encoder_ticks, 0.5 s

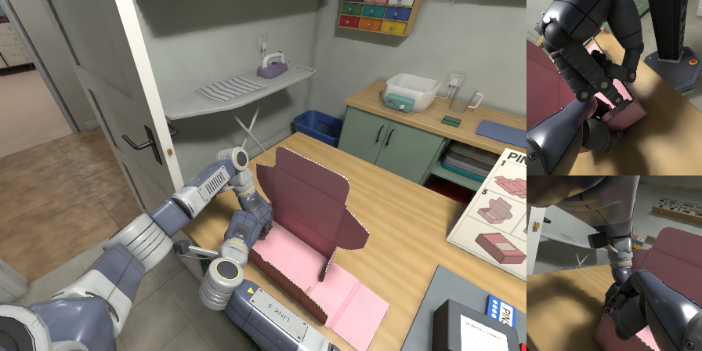R joints -35 34 -36 73 -44 -71 88, 510 191 942, 52 23 -82, 85 -16 50, 0, tips 21 44 81, 17 48 125, 6 44 74, -10 40 66, -23 39 60. L joints 20 62 -56 41 74 -95 -105, 559 166 868, 8 13 -99, 48 86 15, 4, tips 16 -37 123, 22 -56 124, 4 -56 124, -12 -58 120, -27 -55 109. Torso joints 617. Base. Head 14 40. Camera 115 22 1487, 74 18 -65, 24 -97 0
1645,2431,1636,2877,1544,1240,3050,0,21,44,81,17,48,125,6,44,74,-10,40,66,-23,39,60,2271,2754,1412,2513,2895,963,851,4,16,-37,123,22,-56,124,4,-56,124,-12,-58,120,-27,-55,109,617,0,0,2048,2207,2506

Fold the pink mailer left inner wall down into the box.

1647,2430,1637,2884,1547,1236,3042,0,21,44,81,18,45,124,6,44,74,-10,40,66,-23,39,60,2268,2751,1410,2502,2891,970,845,0,17,-45,121,21,-52,123,4,-55,124,-12,-58,121,-27,-56,109,616,0,0,2048,2207,2506
